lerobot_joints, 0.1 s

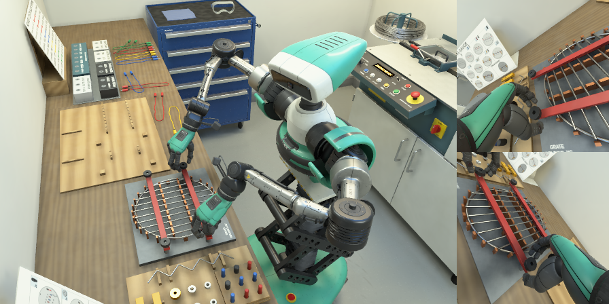R joints 132 63 -124 128 74 -49 42, 466 -144 65, 0 -1 -100, 88 48 0, 39, tips 15 20 124, 24 74 125, 6 73 125, -10 40 65, -22 39 58. L joints 120 59 -109 130 60 -79 88, 475 174 68, 0 -1 -100, -97 -24 0, 40, tips 15 -19 124, 24 -74 125, 6 -74 126, -10 -40 66, -21 -39 59. Torso joints 214. Base. Camera 689 890 965, -28 -73 -63, -94 35 1
{"right_j1.pos": 132.5, "right_j2.pos": 63.0, "right_j3.pos": -123.6, "right_j4.pos": 128.3, "right_j5.pos": 74.5, "right_j6.pos": -48.9, "right_j7.pos": 42.4, "right_grip.pos": 40, "right_thumb_x.pos": 15.1, "right_thumb_y.pos": 19.9, "right_thumb_z.pos": 124.0, "right_index_x.pos": 23.7, "right_index_y.pos": 73.9, "right_index_z.pos": 124.9, "right_middle_x.pos": 6.0, "right_middle_y.pos": 73.4, "right_middle_z.pos": 124.7, "right_ring_x.pos": -9.9, "right_ring_y.pos": 39.9, "right_ring_z.pos": 64.6, "right_little_x.pos": -21.7, "right_little_y.pos": 39.4, "right_little_z.pos": 58.4, "left_j1.pos": 119.6, "left_j2.pos": 59.2, "left_j3.pos": -108.7, "left_j4.pos": 129.7, "left_j5.pos": 59.9, "left_j6.pos": -79.0, "left_j7.pos": 88.5, "left_grip.pos": 41, "left_thumb_x.pos": 15.3, "left_thumb_y.pos": -19.3, "left_thumb_z.pos": 124.5, "left_index_x.pos": 24.2, "left_index_y.pos": -73.8, "left_index_z.pos": 125.1, "left_middle_x.pos": 5.9, "left_middle_y.pos": -74.0, "left_middle_z.pos": 125.6, "left_ring_x.pos": -10.0, "left_ring_y.pos": -39.9, "left_ring_z.pos": 66.1, "left_little_x.pos": -21.3, "left_little_y.pos": -39.2, "left_little_z.pos": 59.1, "t1.pos": 213.9, "forward.pos": 0.0, "left.pos": 0.0, "turn_left.pos": 0.0}

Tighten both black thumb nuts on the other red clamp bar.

{"right_j1.pos": 128.3, "right_j2.pos": 65.0, "right_j3.pos": -120.3, "right_j4.pos": 121.9, "right_j5.pos": 95.1, "right_j6.pos": -43.6, "right_j7.pos": 4.9, "right_grip.pos": 40, "right_thumb_x.pos": 15.2, "right_thumb_y.pos": 19.9, "right_thumb_z.pos": 124.0, "right_index_x.pos": 23.7, "right_index_y.pos": 73.9, "right_index_z.pos": 124.9, "right_middle_x.pos": 6.0, "right_middle_y.pos": 72.7, "right_middle_z.pos": 124.6, "right_ring_x.pos": -9.9, "right_ring_y.pos": 40.0, "right_ring_z.pos": 65.7, "right_little_x.pos": -20.7, "right_little_y.pos": 39.5, "right_little_z.pos": 59.4, "left_j1.pos": 119.3, "left_j2.pos": 50.0, "left_j3.pos": -108.7, "left_j4.pos": 125.1, "left_j5.pos": 63.7, "left_j6.pos": -92.4, "left_j7.pos": 109.6, "left_grip.pos": 41, "left_thumb_x.pos": 15.5, "left_thumb_y.pos": -19.4, "left_thumb_z.pos": 124.4, "left_index_x.pos": 24.2, "left_index_y.pos": -73.3, "left_index_z.pos": 125.1, "left_middle_x.pos": 5.9, "left_middle_y.pos": -74.4, "left_middle_z.pos": 125.6, "left_ring_x.pos": -10.0, "left_ring_y.pos": -40.0, "left_ring_z.pos": 65.7, "left_little_x.pos": -20.9, "left_little_y.pos": -39.3, "left_little_z.pos": 59.2, "t1.pos": 214.4, "forward.pos": 0.1, "left.pos": 0.1, "turn_left.pos": 0.0}
